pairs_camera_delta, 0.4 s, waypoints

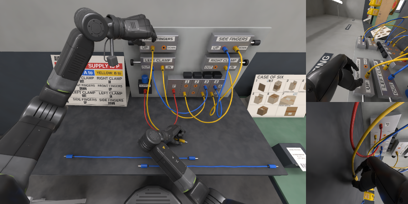R 142 192 643, 69 59 41, 29 -75 59, 11, tips 13 29 125, 15 65 126, 6 43 74, -10 40 66, -21 39 60. L -20 -241 503, 23 -11 97, -94 23 25, 14, tips 15 -26 124, 15 -67 126, 6 -44 74, -10 -41 66, -22 -40 59. Base. Head 0 48. Camera 620, 0 -67 -74

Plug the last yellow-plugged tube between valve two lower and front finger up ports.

R: position x=+0 y=+1 z=+1 rotation rx=-0.1 ry=-0.3 rz=-0.1 grip=-9 thumb thumb_x=+3 thumb_y=+6 thumb_z=+0 index index_x=+0 index_y=-7 index_z=+0 middle middle_x=+0 middle_y=+0 middle_z=+0 ring ring_x=+0 ring_y=+0 ring_z=+0 little little_x=-1 little_y=+0 little_z=-1 | L: position x=+0 y=+0 z=+0 rotation rx=+0.0 ry=-0.1 rz=+0.1 grip=+1 thumb thumb_x=+0 thumb_y=+0 thumb_z=+0 index index_x=+0 index_y=+0 index_z=+0 middle middle_x=+0 middle_y=+0 middle_z=+0 ring ring_x=+0 ring_y=+0 ring_z=+0 little little_x=+0 little_y=+0 little_z=+0 | base forward=+0 left=+0 turn_left=+0.0
